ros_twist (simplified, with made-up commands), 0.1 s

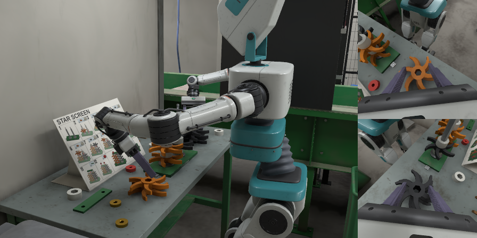R 420 -331 81, -21 53 -82, 93 37 0, 76. L 395 265 92, -44 -37 -82, -65 76 0, 76. Base. Camera -137 1348 630, 34 -90 -27, -93 -36 1

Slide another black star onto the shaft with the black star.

right_twist: {linear: {x: -0.001, y: 0.000, z: -0.004}, angular: {x: 0.00, y: 0.00, z: 0.00}}
right_gripper: {position: 0.036}
left_twist: {linear: {x: 0.000, y: 0.000, z: 0.000}, angular: {x: 0.00, y: 0.00, z: 0.00}}
left_gripper: {position: 0.076}
cmd_vel: {linear: {x: 0.000, y: 0.000}, angular: {z: 0.00}}
